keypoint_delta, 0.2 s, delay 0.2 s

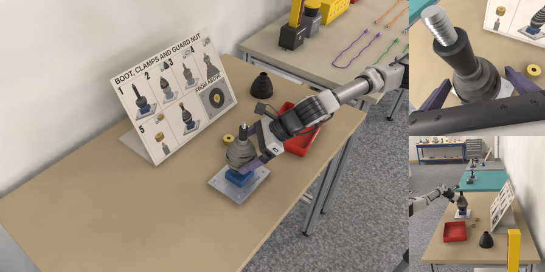R 94 723 674, -73 69 0, -1 -1 100, 110. Base. Camera 1674, -1 69 72, 100 2 0

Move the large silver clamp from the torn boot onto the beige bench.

R500500500500501538501501462 B500500500
